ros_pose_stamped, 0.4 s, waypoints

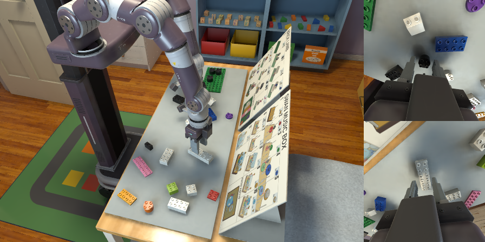R 483 -297 68, 1 0 -100, -38 -93 0, 39. L 405 -59 42, -1 1 -100, 41 -91 -1, 45. Base. Camera 657 -958 873, -24 67 -70, 96 27 -6
right_pose: {position: {x: 0.4825, y: -0.2972, z: 0.0681}, orientation: {x: 0.981, y: -0.192, z: 0.003, w: 0.000}}
right_gripper: {position: 0.0394}
left_pose: {position: {x: 0.4055, y: -0.0594, z: 0.0415}, orientation: {x: -0.978, y: -0.209, z: 0.003, w: 0.006}}
left_gripper: {position: 0.0455}
base: {forward: 0.0000, left: 0.0000, turn_left: 0.000}

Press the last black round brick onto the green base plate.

right_pose: {position: {x: 0.4825, y: -0.2971, z: 0.0680}, orientation: {x: 0.981, y: -0.192, z: 0.003, w: 0.000}}
left_pose: {position: {x: 0.4056, y: -0.0597, z: 0.0323}, orientation: {x: -0.978, y: -0.209, z: 0.000, w: 0.005}}
base: {forward: -0.0001, left: -0.0001, turn_left: 0.000}
